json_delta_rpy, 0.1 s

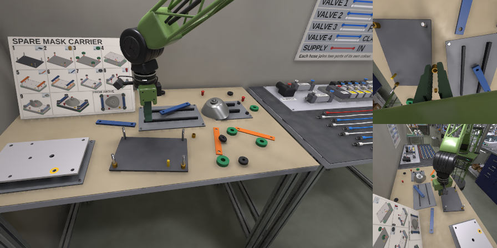R 1005 228 75, -1 0 -100, 85 -53 -1, 12. Base. Camera 577 558 446, 51 -64 -58, -75 -65 6

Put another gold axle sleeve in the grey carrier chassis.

{"arm": {"position": {"x": 10.6, "y": 16.7, "z": 2.1}, "rotation": {"roll": -0.3, "pitch": 0.1, "yaw": 1.1}, "grip": 0.00}}
